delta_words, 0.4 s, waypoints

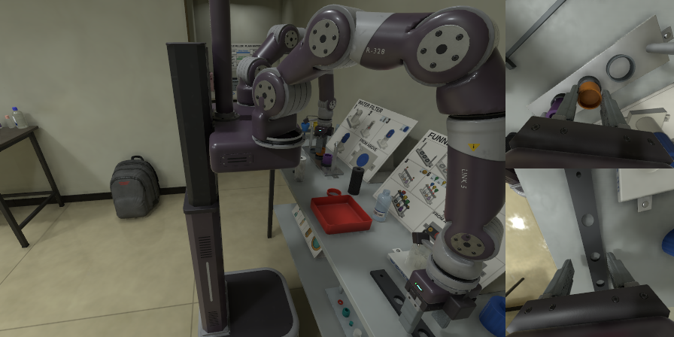R 336 482 287, 0 100 1, 99 0 13, 62. L 339 470 1122, 0 100 0, 60 0 80, 41. Base. Camera 533, 0 46 89, 100 0 0

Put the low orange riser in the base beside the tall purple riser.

R right 12 down 38 near 5 ccw 1 L down 1 away 1 close 8
